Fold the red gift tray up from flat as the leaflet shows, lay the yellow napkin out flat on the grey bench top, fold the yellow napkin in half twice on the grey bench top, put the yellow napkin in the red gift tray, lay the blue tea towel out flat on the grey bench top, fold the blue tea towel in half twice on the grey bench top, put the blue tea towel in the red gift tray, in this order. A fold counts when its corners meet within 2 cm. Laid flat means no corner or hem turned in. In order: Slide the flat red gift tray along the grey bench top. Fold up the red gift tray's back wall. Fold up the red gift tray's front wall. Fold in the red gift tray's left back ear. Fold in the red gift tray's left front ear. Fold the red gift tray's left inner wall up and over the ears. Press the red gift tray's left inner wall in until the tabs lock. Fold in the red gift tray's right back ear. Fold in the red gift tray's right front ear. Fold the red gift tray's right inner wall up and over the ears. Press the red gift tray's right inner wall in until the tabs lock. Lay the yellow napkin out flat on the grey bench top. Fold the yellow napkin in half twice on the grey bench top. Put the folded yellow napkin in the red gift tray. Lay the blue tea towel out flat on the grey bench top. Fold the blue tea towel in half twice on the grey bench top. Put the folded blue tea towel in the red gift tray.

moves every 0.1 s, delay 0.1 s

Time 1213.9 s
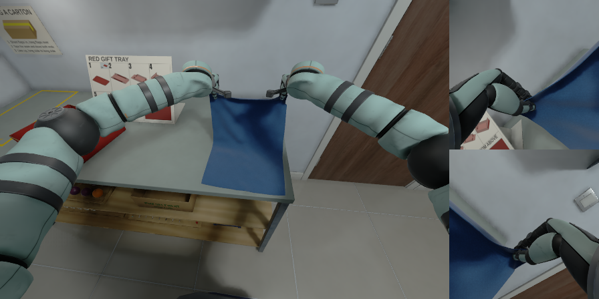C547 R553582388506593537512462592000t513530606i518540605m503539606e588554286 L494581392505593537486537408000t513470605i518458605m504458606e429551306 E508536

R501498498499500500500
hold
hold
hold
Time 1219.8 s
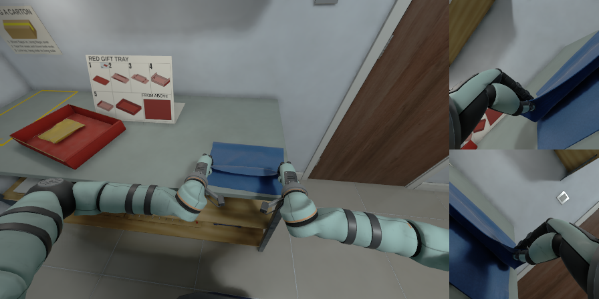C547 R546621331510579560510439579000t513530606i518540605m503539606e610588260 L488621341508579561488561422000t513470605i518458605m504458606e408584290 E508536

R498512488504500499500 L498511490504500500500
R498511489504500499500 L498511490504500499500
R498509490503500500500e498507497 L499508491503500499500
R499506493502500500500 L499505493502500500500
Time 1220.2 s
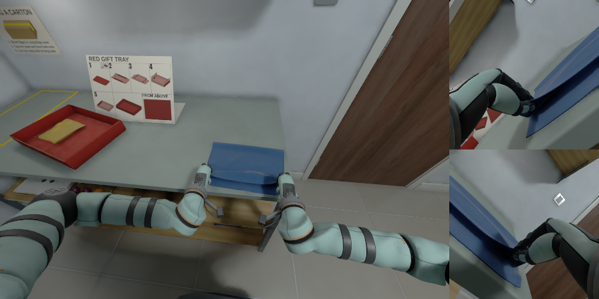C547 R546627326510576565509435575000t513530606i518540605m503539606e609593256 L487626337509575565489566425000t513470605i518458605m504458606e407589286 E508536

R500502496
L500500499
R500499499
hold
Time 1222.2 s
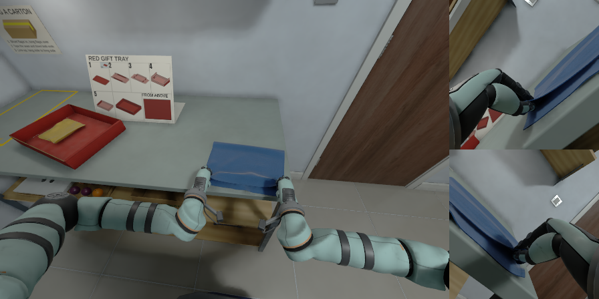C547 R545628324510573568509432572000t513530606i518540605m503539606e609595254 L487627335509573567489568427000t513470605i518458605m504458606e407591285 E508536

R500498495502500499500 L499498496503500499500
R499499495502500500500 L499499497
L499499498501500500500
R500498498501500500500 L500499498501500500500
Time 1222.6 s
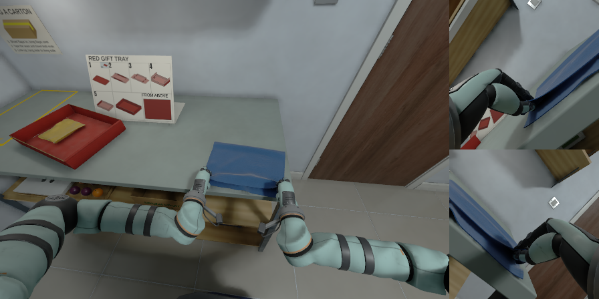C547 R545628323511571569509430571000t513530606i518540605m503539606e609596253 L487627334510571569489570429000t513470605i518458605m504458606e407592284 E508536

hold
R500499499
hold
R500498500 L499497500
R500495503499500500500 L500495502e501493505
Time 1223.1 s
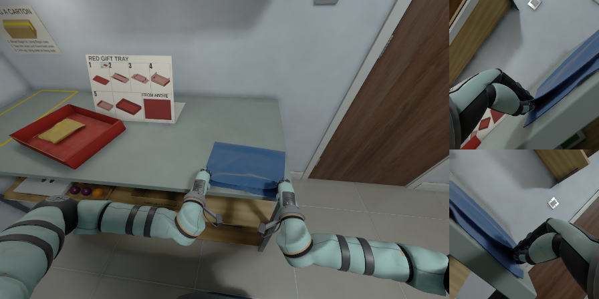C547 R545628323511571570509429570000t513530606i518540605m503539606e609596253 L487627334510571570489570430000t513470605i518458605m504458606e407592284 E508536

R501491506 L501491506499500500500
R503486510498500500500 L501487510497500501500
R503483514497500500500e502486512 L502484512497500501500
R502481515497500500500 L503482513497500500500
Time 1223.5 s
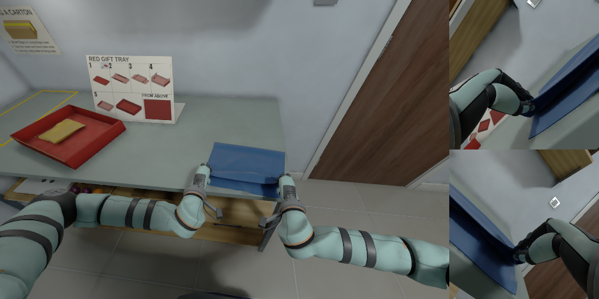C547 R546623328511573567509432573000t513530606i518540605m503539606e609592257 L487623338509573568489568428000t513470605i518458605m504458606e407588287 E508536

R502480515497500501500 L503482513497500500500
R502479515497500501500 L502481513497500501500
R502480515497500500500 L502481513497500500500
R502480515497500500500e500483512 L503482514497500500500e503484510
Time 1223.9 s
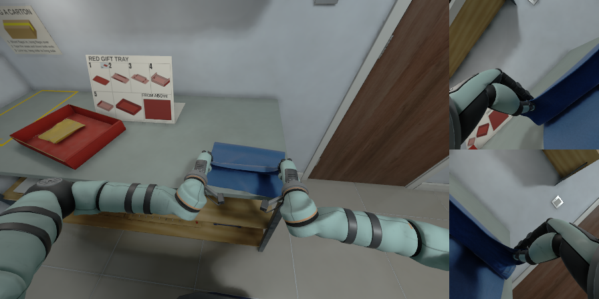C547 R547615334510577564509436576000t513530606i518540605m503539606e610586261 L489615344509577564489564424000t513470605i518458605m504458606e408582290 E508536

R503480515497500501500 L503481515498500500500
R502481515497500501500 L502481514498500500500
R501481516497500500500 L502481512497500501500
R502480516497500500500 L502481512497500501500
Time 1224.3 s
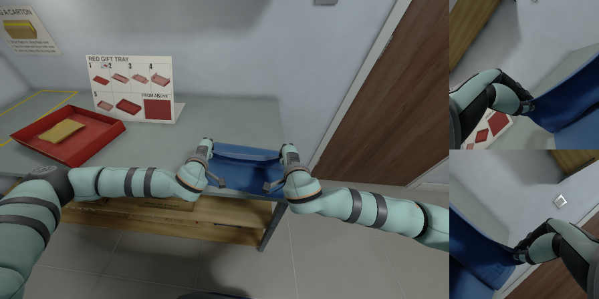C547 R548608342510580560510440579000t513531606i518540605m503539606e610579265 L490608351508579561488561422000t513470605i518458605m504458606e409576294 E508536

R502480516497500501500e498483511 L501482514497500500500e503483508
R502481516497500500500 L501482514497500500500
R502482517497500500500 L501482514497500500500
R502482518497500501500 L501482513497500500500
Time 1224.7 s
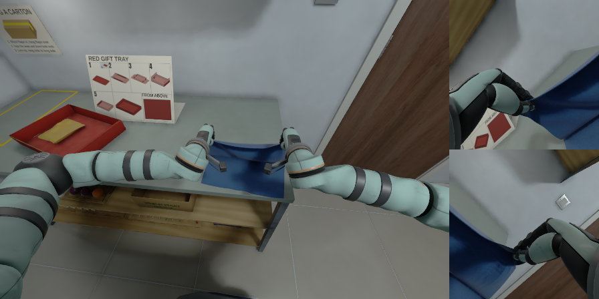C547 R548601348509582556510443582000t513531606i518540605m503539606e609574268 L490602356508582557488558419000t513470605i518458605m504458606e410571296 E508536

R502481517497500501500 L502481513497500501500
R502481517497500500500e495483510 L502481514497500501500
R503482517497500500500 L502482514498500500500
R503483517497500501500 L502482514498500500500e506485506
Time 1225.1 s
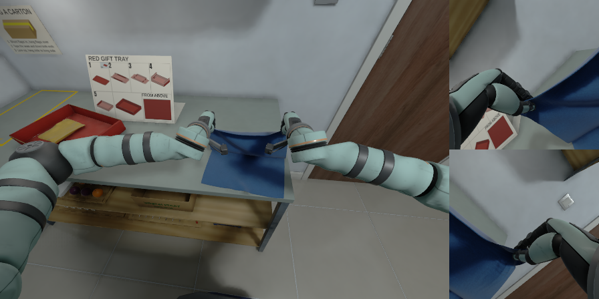C547 R549593356509585552511447584000t513531606i518540605m503539606e608567272 L491594363507584553488554417000t513470605i518458605m504458606e412565299 E508536

R502484517498500501500 L502483514497500500500
R502486517498500500500 L501484515497500500500
R502488519497500500500 L501485516497500500500
R502489521497500500500 L501487517497500501500
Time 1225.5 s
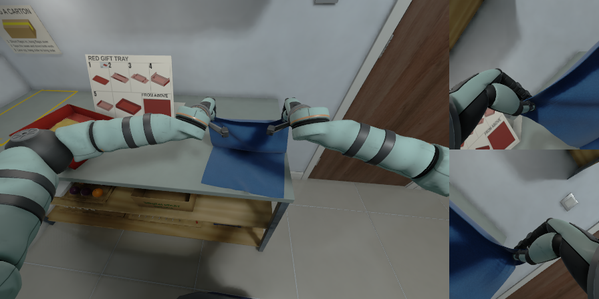C547 R551587366508588548511452587000t513531606i518540605m503539606e604561277 L492587371507587549487549414000t513470605i518458605m504458606e415558301 E508536

R502491521497500500500 L502489519497500501500
R502492522497500501500e485489510 L502491519497500500500
R502491523497500501500 L502492520496500500500
R502492522497500500500 L502491520496500500500
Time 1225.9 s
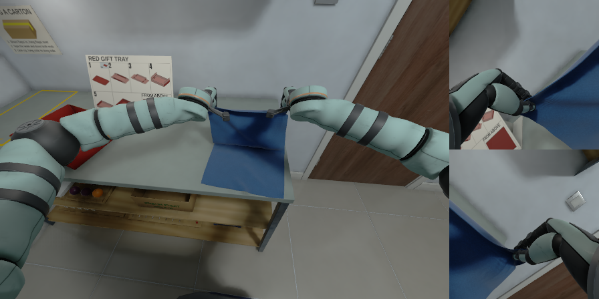C547 R552585375507590543512456589000t513531606i518540605m503539606e600558280 L493585379506589544487545412000t513470605i518458605m504458606e418555303 E508536

R502494521497500500500 L502492520497500501500
R502493522497500501500 L502491521497501501500
R502493521498500501500 L501492520497500500500
R502495516498500500500 L501493515498500500500
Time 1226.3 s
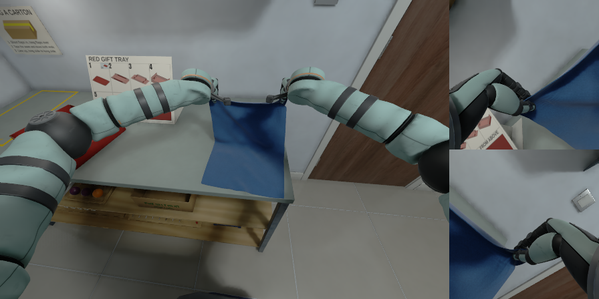C547 R553583386506592538512462592000t513531605i518540605m503539606e589554285 L494582390505592538486539409000t513470605i518458605m504458606e427552306 E508536

R502495510 L500495509499500500500e512494503
R501496501 L500496501
R500497492 L499497494
R499498486 L499498489
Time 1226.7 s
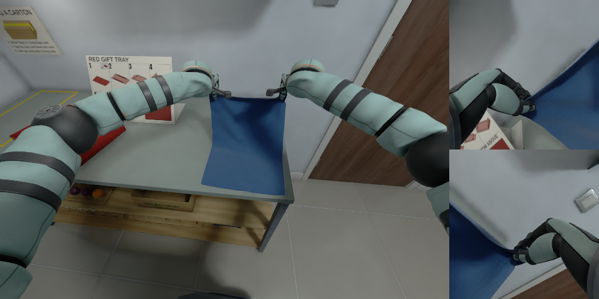C547 R553582388506593537512462592000t513531605i518540605m503539606e588553286 L494581391506593537487538408000t513470605i518458605m504458606e428550306 E508536

R498498482501500500500 L499498487501500500500
R498498481501500500500 L499498486501500500500
R498498481501500500500 L499498486501500500500
R498499481501500500500e511500495 L499498486501500500500
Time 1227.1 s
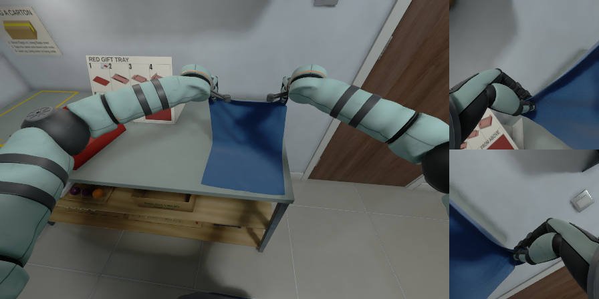C547 R552581381507592539512461591000t513531605i518540605m503539606e594554283 L494581386506592539487539409000t513470605i518458605m504458606e424550305 E508536

R497499481501500500500 L498498487501500500500
R498498484 L499498490
R499497488 L500498492
R500498494500500500500 L500499495500500500500
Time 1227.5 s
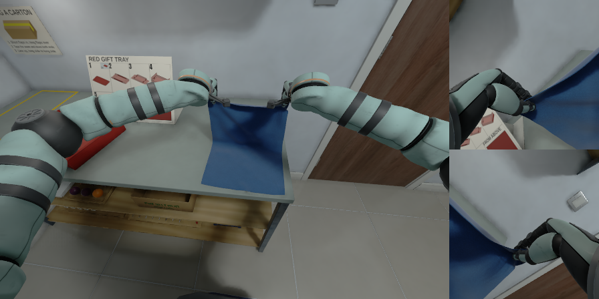C547 R551581374507591540512460591000t513531605i518540605m503539606e598554281 L493580382506592540487540409000t513470605i518458605m504458606e421551304 E508536

hold
hold
hold
hold
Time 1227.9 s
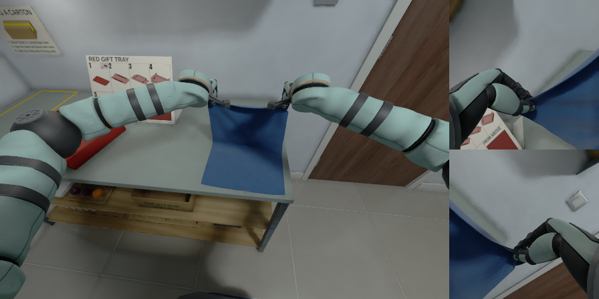C547 R551581374507591540512460591000t513531605i518540605m503539606e599554281 L493580382506592540487540409000t513470605i518458605m504458606e421551304 E508536

hold
hold
hold
hold
hold
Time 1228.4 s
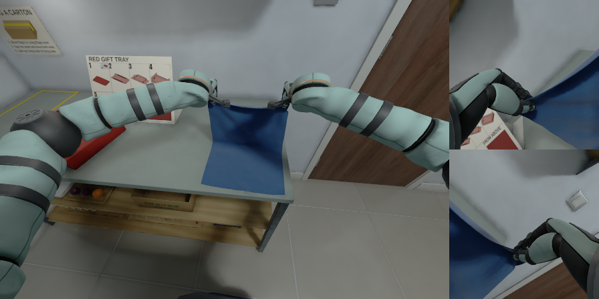C547 R551581374507591540512460591000t513531605i518540605m503539606e599554281 L493580382506592540487540409000t513470605i518458605m504458606e421551304 E508536

L500498498
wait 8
R499500495 L500500496501500500500
R499502491501500500500 L500503493
R499505488 L499506490501500500500
R500506486502500499500 L499507487502500500500
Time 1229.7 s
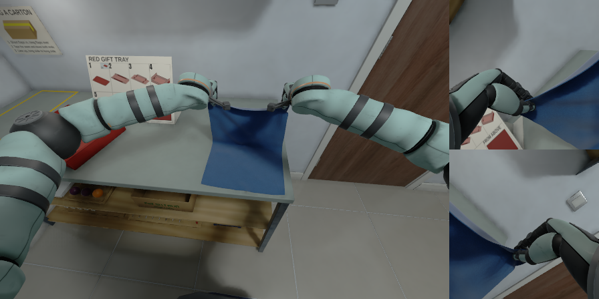C547 R551582372507591541512459590000t513531605i518540605m503539606e600556279 L493582380506591541487541410000t513470605i518458605m504458606e420552304 E508536

R500507485 L499508485502500500500
R499508484501500500500 L499508485502500500500
R499508484502500500500 L499509486502500500500
R500507484 L499509486502500499500e495505498
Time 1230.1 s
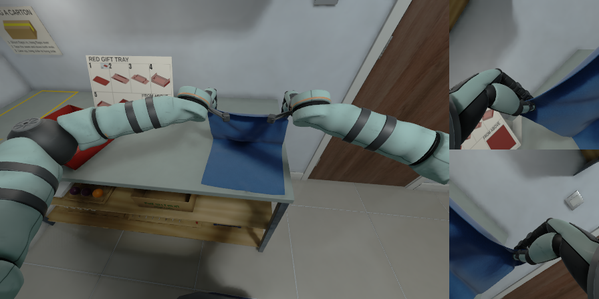C547 R551586366507590543511457589000t513531605i518540605m503539606e603558277 L493585375506590543487544411000t513470605i518458605m504458606e417555303 E508536

R500507485501500500500 L499509486
R499508485502500500500e504505496 L499509487501500500500
R498508485 L498508487502500500500
R498508485501500500500 L498508487502500500500
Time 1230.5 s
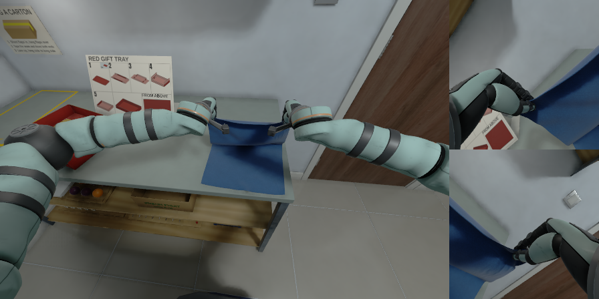C547 R550590359507589546511454588000t513531606i518540605m503539606e607561274 L492590369506589546487546412000t513470605i518458605m504458606e414558301 E508536

R498509486502501499500 L498510487501500500500
R499509487 L498510487501500500500
R499509487502500500500 L497510487502500500500
R499510486 L497510486502500500500
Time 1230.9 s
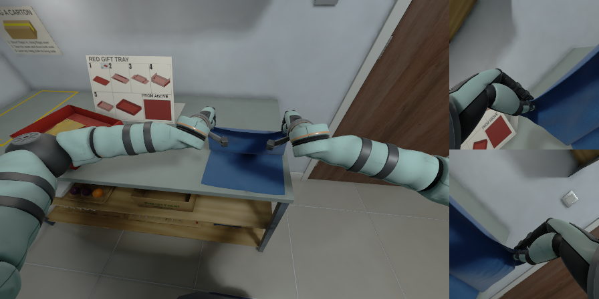C547 R550595354508588548512452587000t513531606i518540605m503539606e608566272 L491595364507587548487549414000t513470605i518458605m504458606e412562300 E508536

R498509486501500499500 L498510486
R498509486502500499500 L498510487501500500500
R498510486502500500500e502507496 L498509487502500500500
R498510487 L498508487502500500500
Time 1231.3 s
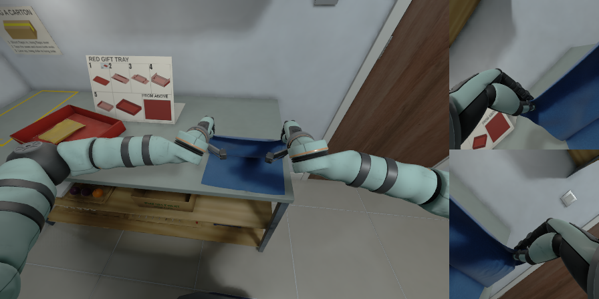C547 R549600348509586550511449585000t513531606i518540605m503539606e610570270 L490600358507586550487551415000t513470605i518458605m504458606e410566298 E508536

R498510487501500500500 L499508487502500500500
R497510487502500499500 L499509487e499507498
R497509487502500499500 L498510487501500500500
R498510487502500500500 L498510488502500499500
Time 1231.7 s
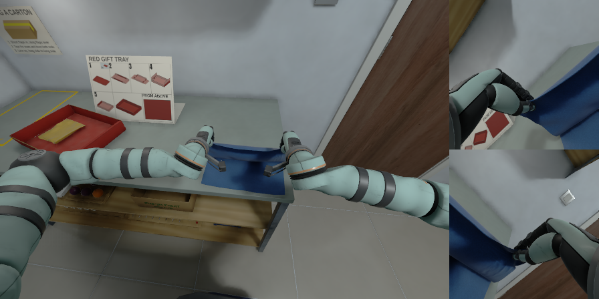C547 R548604343509585552511447584000t513531606i518540605m503539606e610574268 L490604353507585552487553416000t513470605i518458605m504458606e409570296 E508536

R498510487502500500500 L499510488502500499500
R498511487502500500500 L499510488502500500500
R498512487502500500500 L498510489503500500500
R499512487503500499500e500508495 L498511489503500500500
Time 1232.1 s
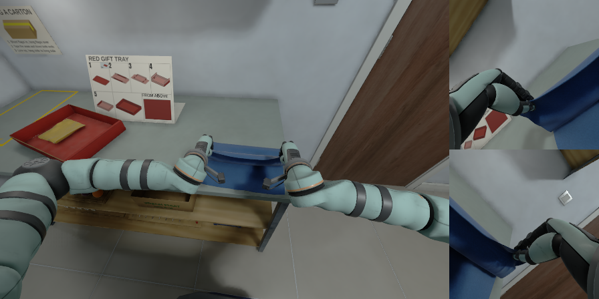C547 R547609338509584554511445583000t513531606i518540605m503539606e610578265 L489609349507583555487555418000t513470605i518458605m504458606e408574295 E508536

R499512487503500499500 L498511489502500500500
R499511488503500500500 L499511489502500499500
R498512488503500500500 L499512489503500499500e500509497
R498512488 L498511489503500500500
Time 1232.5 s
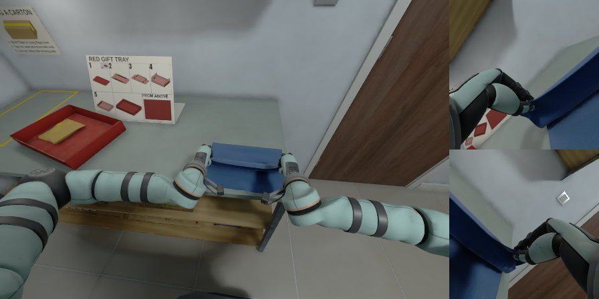C547 R546615333509581558511441580000t513531606i518540605m503539606e611582263 L488614344508581558488558420000t513470605i518458605m504458606e407579292 E508536

R499512489502500499500 L498511489502500500500
R499511489503500499500 L498511489502500500500
R498509491503500500500 L498508491502500500500
R499506493 L499505493502500500500
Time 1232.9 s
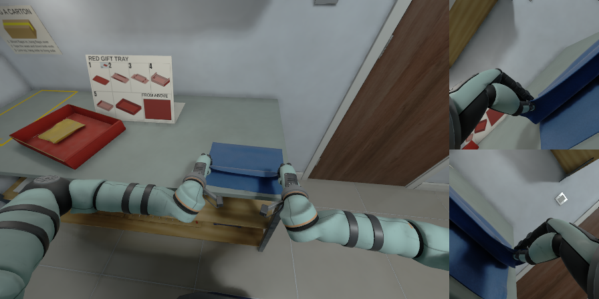C547 R546621328510578561510438578000t513531606i518540605m503539606e610588259 L487620339508579561488562422000t513470605i518458605m504458606e407583289 E508536

R500502496
hold
hold
hold
R500500498501500500500 L499500498
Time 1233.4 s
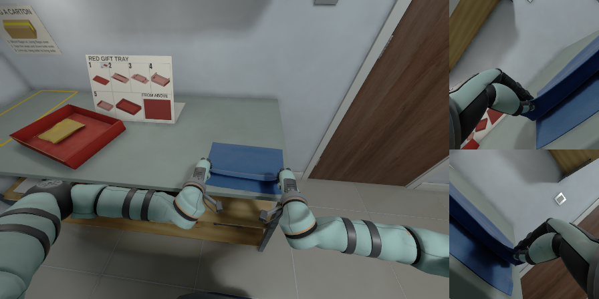C547 R545622327510578562510437577000t513531606i518540605m503539606e610589258 L487621338508578562488563423000t513470605i518458605m504458606e407584289 E508536

R500501497e499500501 L499502496501500500500
R499503495502500499500 L499503495503500499500
R499505494503500499500 L499504494503500499500
R499505494503500500500 L499506494503500500500
